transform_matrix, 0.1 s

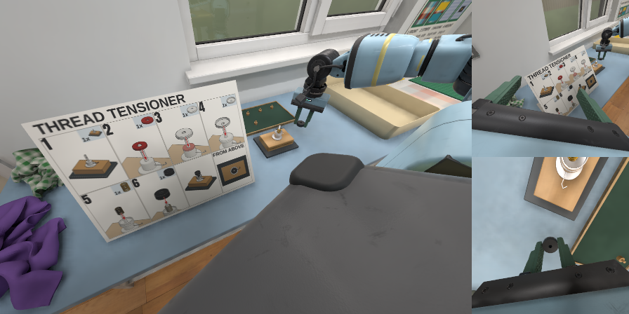R 405 -583 813, -1 0 -100, 96 28 -1, 28. L 422 147 1109, 59 -76 -28, -79 -47 -38, 110. Base. Head -42 50. Camera 202 -52 1201, 48 -43 -76, -67 -74 0
right matrix: -0.281 0.960 -0.006 0.405 0.960 0.281 -0.001 -0.583 0.001 -0.006 -1.000 0.813; gripper: 0.028
left matrix: -0.162 -0.795 0.585 0.422 -0.446 -0.470 -0.762 0.147 0.880 -0.384 -0.279 1.109; gripper: 0.110
base: 0.000 0.000 0.000
head: -0.734 0.871

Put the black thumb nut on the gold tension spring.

right matrix: -0.420 0.907 -0.011 0.409 0.908 0.420 0.002 -0.568 0.006 -0.009 -1.000 0.830; gripper: 0.023
head: -0.732 0.872
